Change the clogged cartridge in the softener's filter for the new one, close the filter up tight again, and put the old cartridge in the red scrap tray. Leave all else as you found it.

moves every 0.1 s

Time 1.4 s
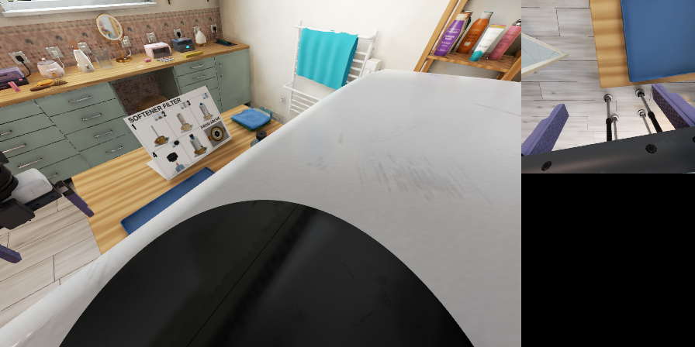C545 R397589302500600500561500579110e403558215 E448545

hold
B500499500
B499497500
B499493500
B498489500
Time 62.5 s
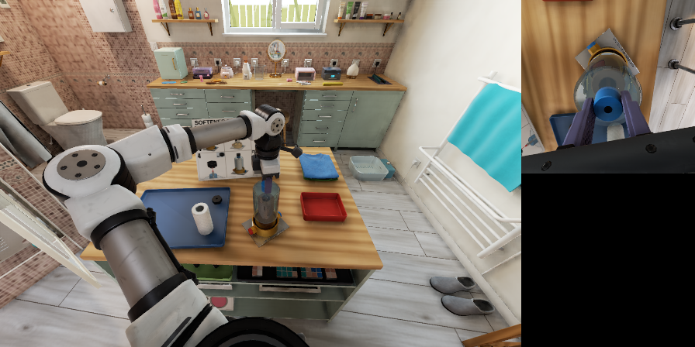C540 R504610369500600500519500402034e436549310 E494540

R500491500
R500494500
hold
hold
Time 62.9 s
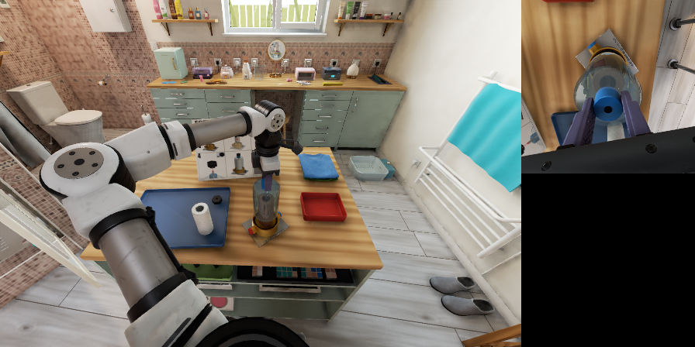C540 R504607369500600500519500402034e436548310 E494540

hold
R500496500
R500492500
R500484500
R500477500
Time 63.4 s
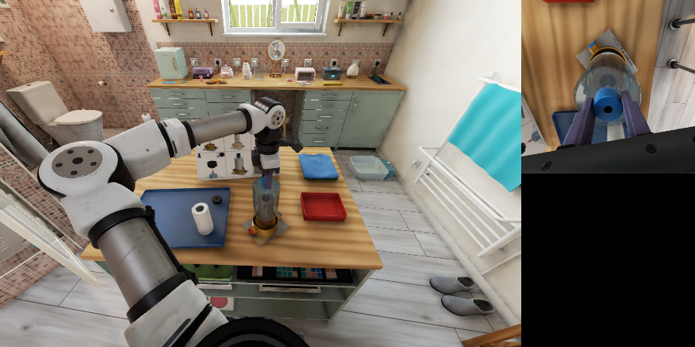C540 R504604369500600500519500402034e437546310 E494540

R500468501
R500463500
R500459500
R500457499
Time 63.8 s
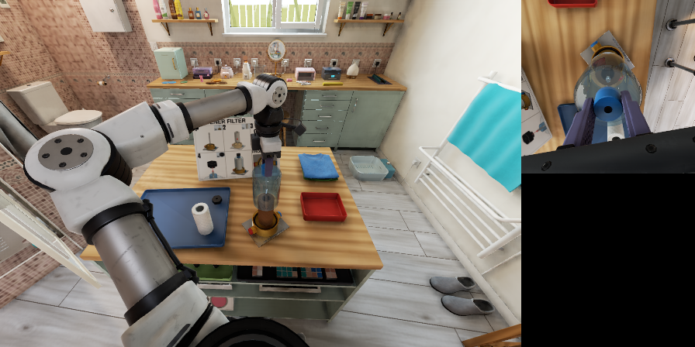C540 R504590369500600500519500402034e439540308 E494540

R500457500
R500458500e508487497
R495460502
R488464504
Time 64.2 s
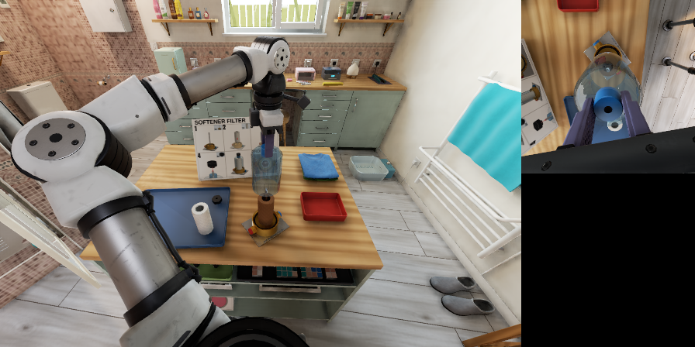C540 R503573369500600500519500402034e442534306 E494540

R477478508
R467492510
R460502512
R459505512
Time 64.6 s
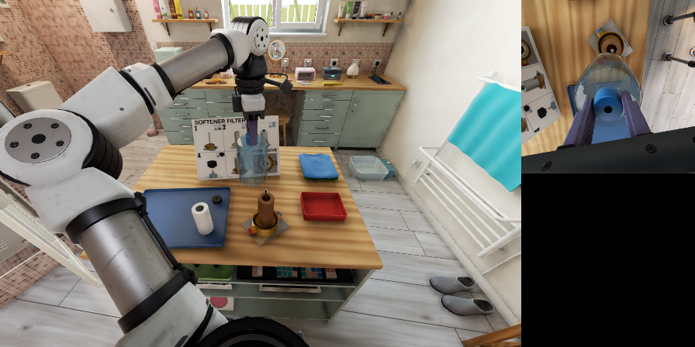C540 R494567372500600500519500402034e440533304 E494540

R459506512
R460506512
R460505513
R460504512
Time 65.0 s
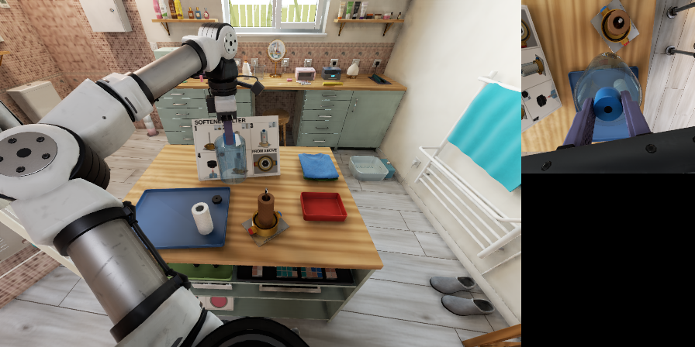C540 R477570377500600500519500402034e435537301 E494540

R459504512
R459505511
R460506511
R461508511
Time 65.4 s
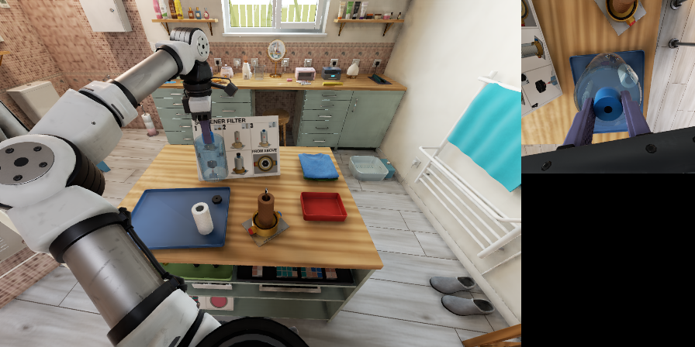C540 R460572382500600500519500402034e433540301 E494540

R462512510
R462515509
R463517509
R463518508
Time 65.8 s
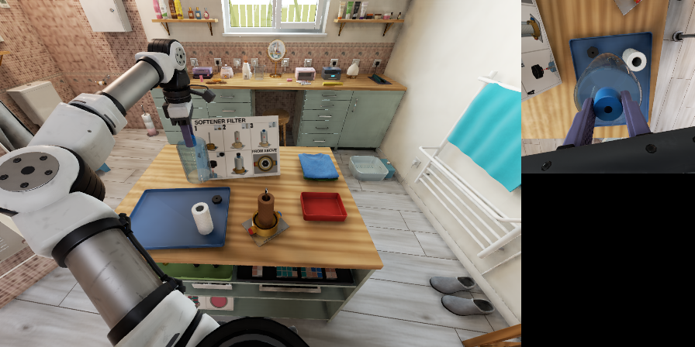C540 R443578387500600500519500402034e431544301 E494540

R464519508
R464520507
R469524507
R474529506
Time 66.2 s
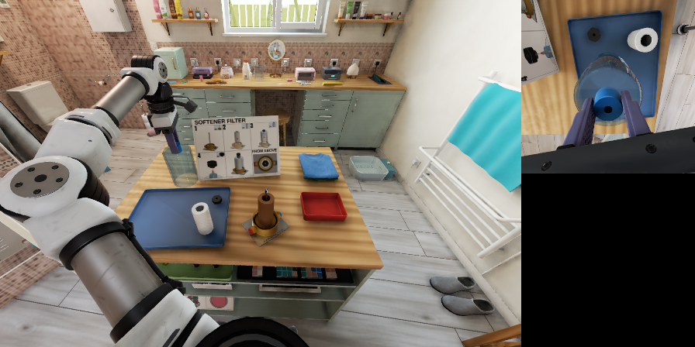C540 R429587390500600500519500402034e429549302 E494540

R485535504e491522500
R493538501
R499541500
R500541500
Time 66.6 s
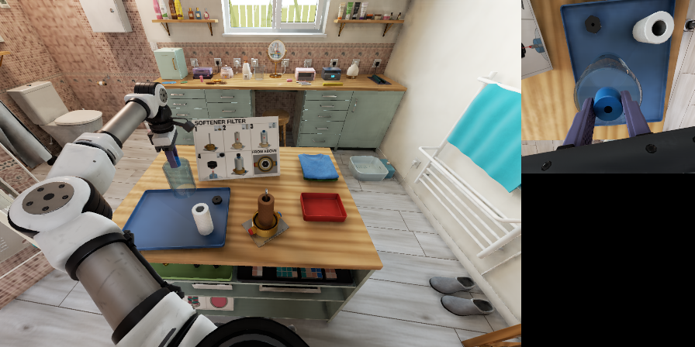C540 R424603391500600500519500402034e425559302 E494540

R501540500
R500538500
R500534500
R500527500
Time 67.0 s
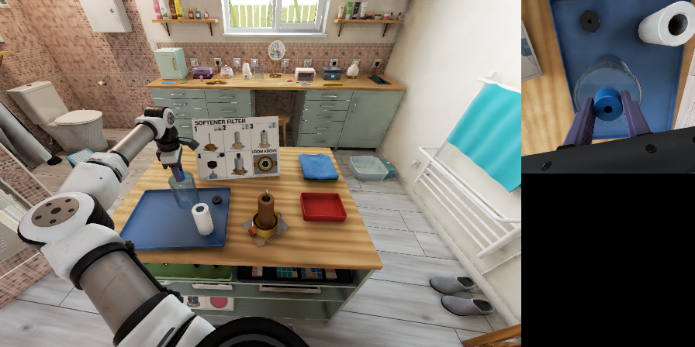C540 R424618391499600500519500402034e423566301 E494540

R501518500
R500511500
R500508499
R500507499
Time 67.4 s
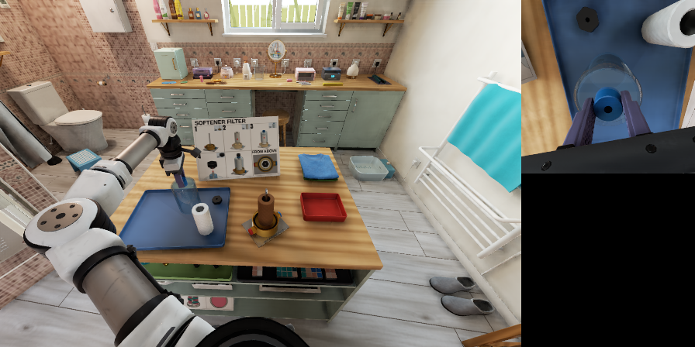C540 R424625391500600500519500402034e423569301 E494540

R500506500
R500504500
R500503500
R500502500
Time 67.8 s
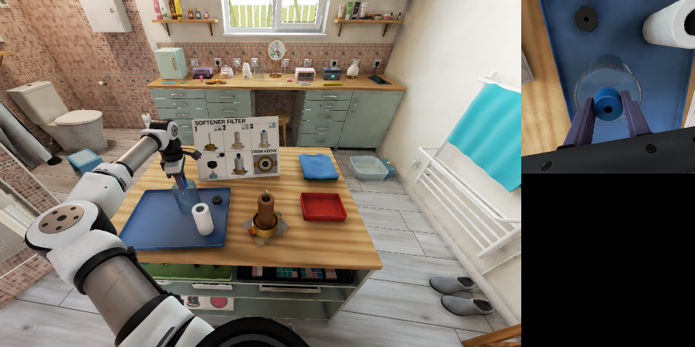C540 R424628391500600500519500402034e422570301 E494540

hold
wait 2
R500500500500500500517
hold
hold
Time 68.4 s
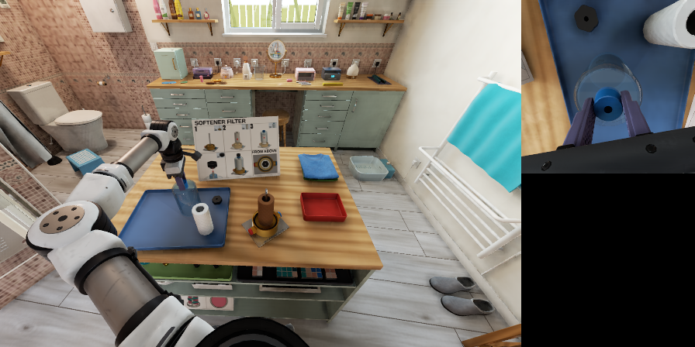C540 R424628391500600500519500402038e422571301 E494540

hold
hold
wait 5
R500495500
R500489500500500500505
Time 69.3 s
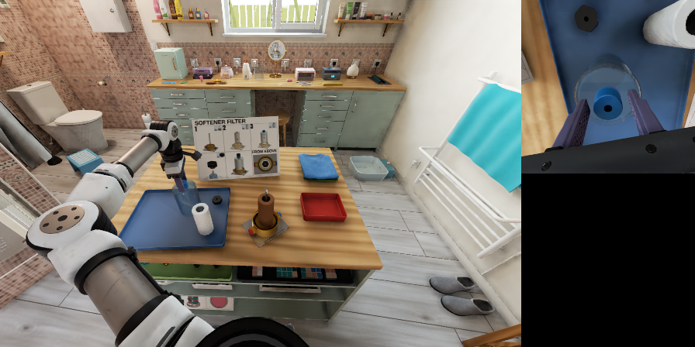C540 R424628391500600500519500402051e422570301 E494540

R501477500
R502468499
R508460497
R517460495500500500503
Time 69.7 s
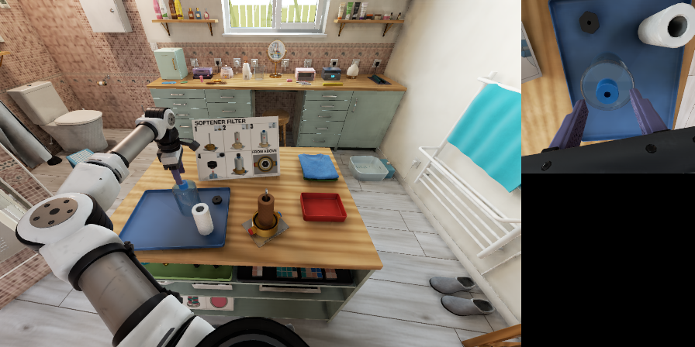C540 R425616390500600500519500402056e423564301 E494540

R531470492
R541483489500500500503
R547492487
R548495487
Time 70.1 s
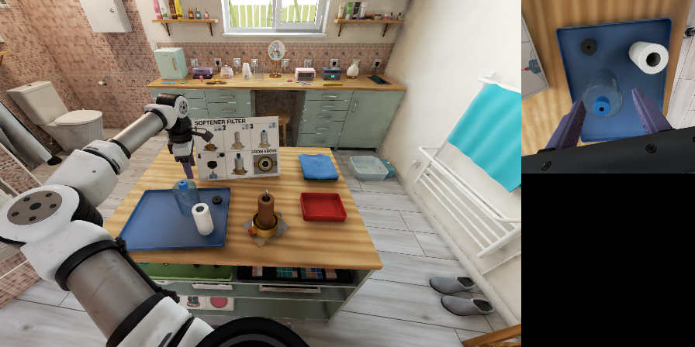C540 R441607386499600500519501402062e423558298 E494540

R548496487
R548495488500500499505
R548494487
R548495487
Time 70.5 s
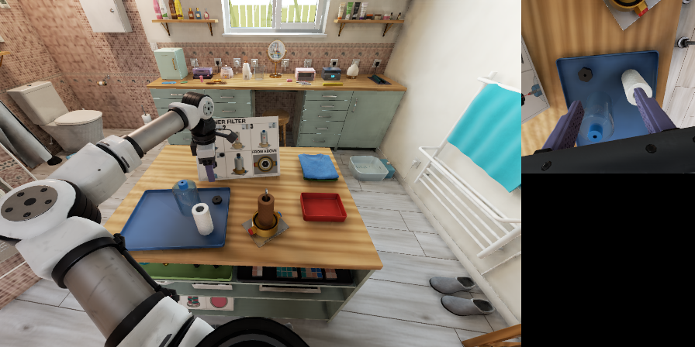C540 R460605381500600501519501402067e424556299 E494540

R548496487
R549495487499500500505e510496511
R549495487
R549495487500500499503
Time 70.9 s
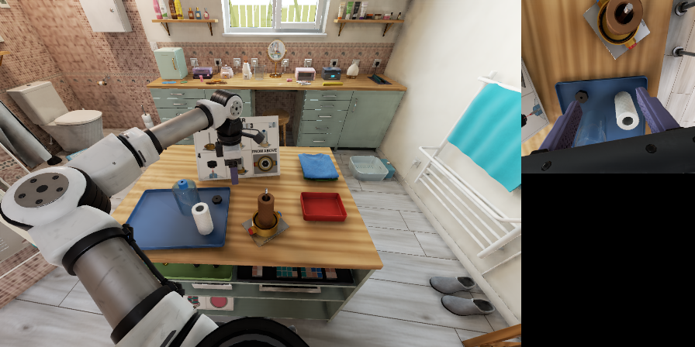C540 R478603376499600500519500402072e428553303 E494540

R548494487
R547496487
R542508488
R535522490
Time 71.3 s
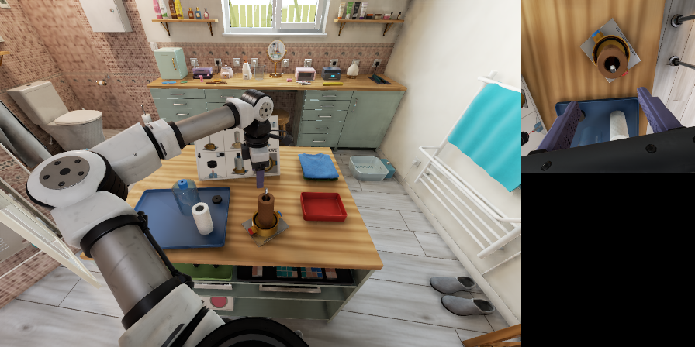C540 R497601371500600501519501402075e434550308 E494540

R521537494
R509545498499500500504
R501545500e497523506
R499538500
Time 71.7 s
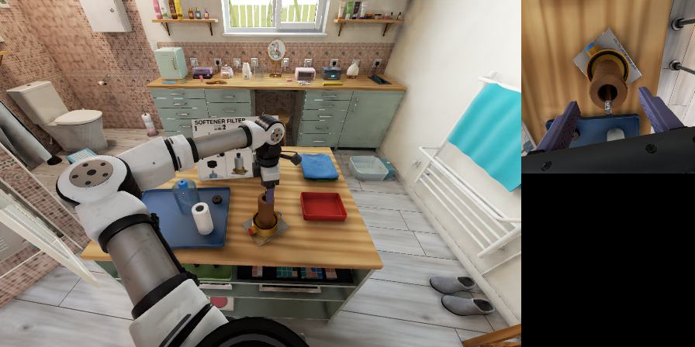C540 R505616369500600500519500402077e435556312 E494540

R499528499
R500518500501501500496
R500511500
R500509500500500500500
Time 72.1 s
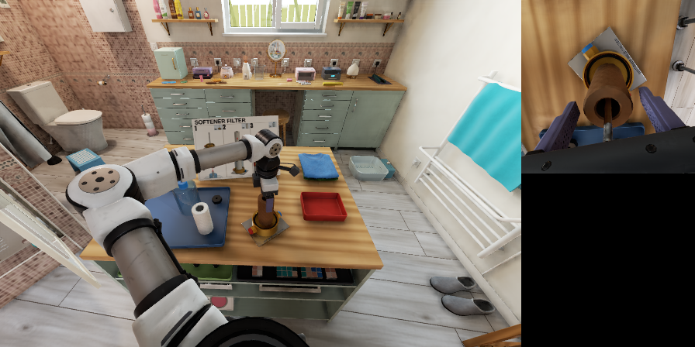C540 R504627369500600500518500402079e434560313 E494540

R499507500500500500506
R500504500500500500500
R500501500
hold
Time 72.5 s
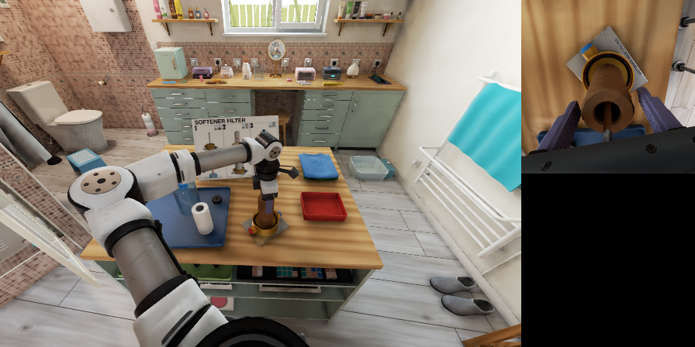C540 R504629369500600500519500402075e434561313 E494540

hold
hold
R500500500
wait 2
R500500500500500500460
R500500500500500500460
R500500500500500500460
hold
R500500500500500500460
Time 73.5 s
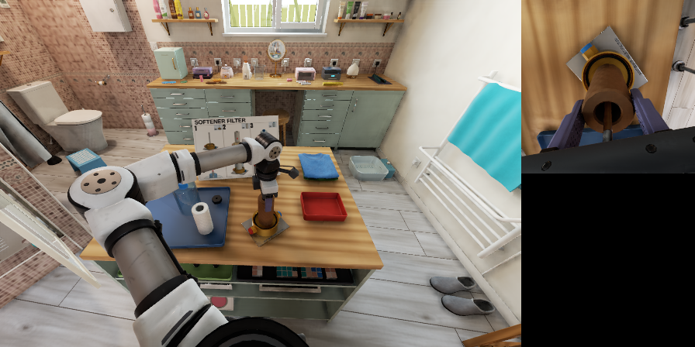C540 R504629369500600500519500402058e434561313 E494540

R500500500500500500490
R500500500500500500490
R500500500500500500490
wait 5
R500499500
R500498500
R500494500
R500491500
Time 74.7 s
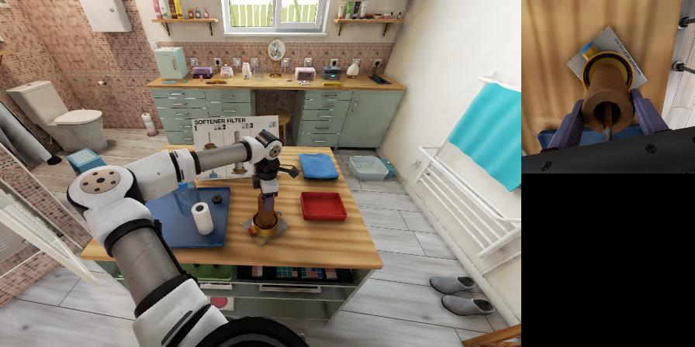C540 R504627369500600500518500402057e434561313 E494540

R499489500
R499488500
R500487500
R500487500
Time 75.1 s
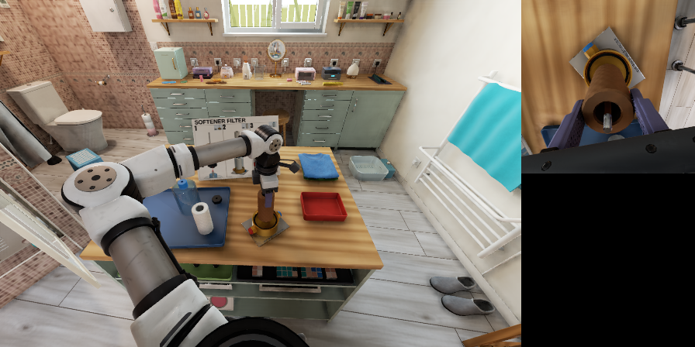C540 R504623369500600500518500402057e434559312 E494540

R500489501
R499491501
R500493500
R500495499
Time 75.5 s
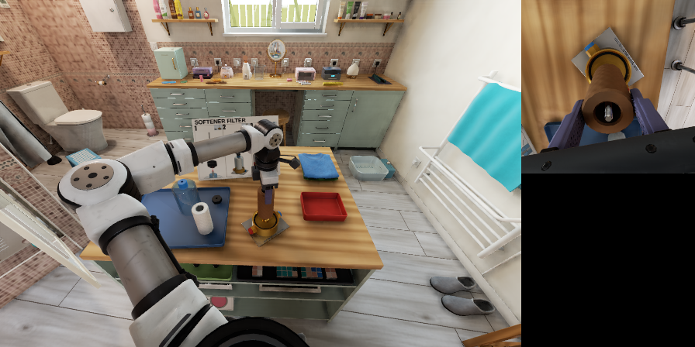C540 R504619369500600500518500402057e434557312 E494540

hold
hold
hold
R500496500
R500491501
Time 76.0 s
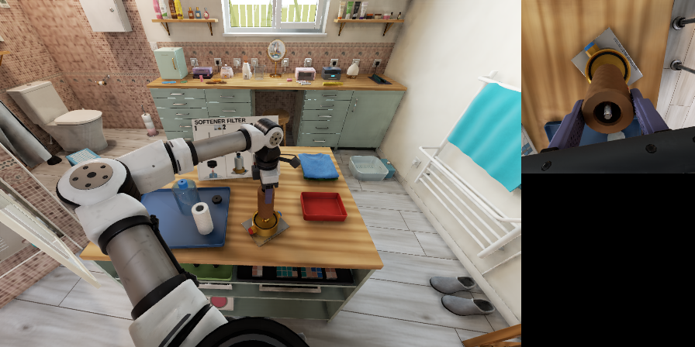C540 R504619369500600500518500402057e434556312 E494540

R500483501
R500476500
R500466500
R500460500e503485497
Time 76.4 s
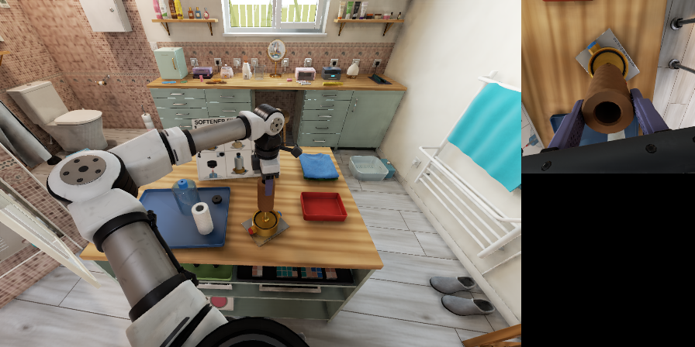C540 R504607369500600500519500402057e435552311 E494540

R500456500
R500456500
R500455500
R501456500
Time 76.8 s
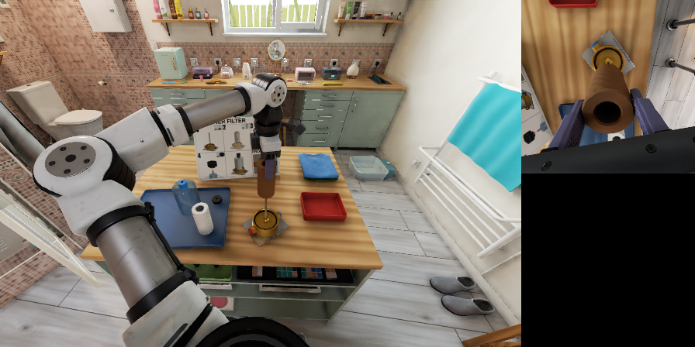C540 R504589369500600500519500402057e437545309 E494540

R506458502500501500500
R514463505500502500500
R527478509500504500500
R537493513500506500500e529499524
